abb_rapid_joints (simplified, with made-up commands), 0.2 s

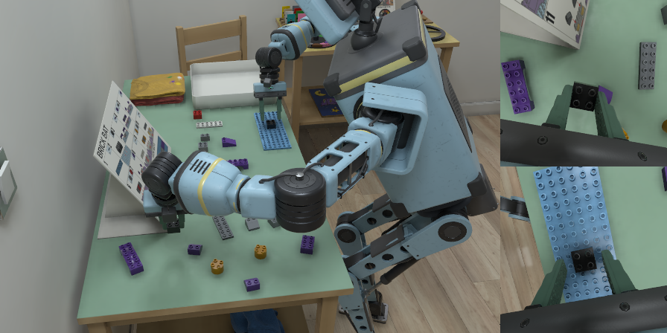R joints 126 59 -109 118 101 -66 -57, 428 -225 47, -11 28 -95, 93 36 0, 48. L joints 126 71 -99 88 -74 74 -55, 535 441 95, 11 -28 -95, -93 -36 0, 30. Torso joints 344. Base. Camera 125 1266 893, 20 -79 -57, -97 -24 -1
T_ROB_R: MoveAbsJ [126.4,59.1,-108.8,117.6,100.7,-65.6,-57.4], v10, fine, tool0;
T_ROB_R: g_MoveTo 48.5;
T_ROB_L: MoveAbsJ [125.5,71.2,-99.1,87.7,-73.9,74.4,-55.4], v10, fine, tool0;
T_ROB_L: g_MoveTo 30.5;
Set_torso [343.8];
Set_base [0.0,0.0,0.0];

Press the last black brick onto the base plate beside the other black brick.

T_ROB_R: MoveAbsJ [130.1,55.8,-109.8,112.9,102.0,-68.5,-58.5], v200, fine, tool0;
T_ROB_L: MoveAbsJ [125.4,70.3,-99.3,96.0,-76.4,71.7,-46.3], v300, fine, tool0;
T_ROB_L: g_MoveTo 0.0;
